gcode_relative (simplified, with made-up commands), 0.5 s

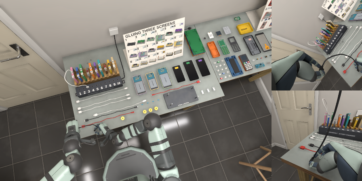R 439 117 27, 4 71 -70, 100 -3 3, 6, tips 13 26 103, 13 53 104, 5 36 62, -8 34 55. L 449 159 307, 0 14 -99, -100 0 0, 5, tips 14 -26 104, 13 -49 106, 5 -38 53, -8 -36 47. Base. Camera 317 -94 1253, 25 -9 -96, -28 -96 2

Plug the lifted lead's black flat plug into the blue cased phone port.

T1 G91 G1 X0.3 Y0.9 Z-0.8 A0.0 B0.0 C0.0 S12.7
T1 M100 (thumb) -1.7 -10.2 2.4
T1 M100 (index) -1.9 10.3 2.3
T1 M100 (middle) 0.0 0.5 2.4
T1 M100 (ring) 0.0 0.0 3.0
T2 G91 G1 X0.0 Y0.0 Z0.0 A0.0 B0.0 C0.0 S0.0
T2 M100 (thumb) -1.1 -0.6 -0.6
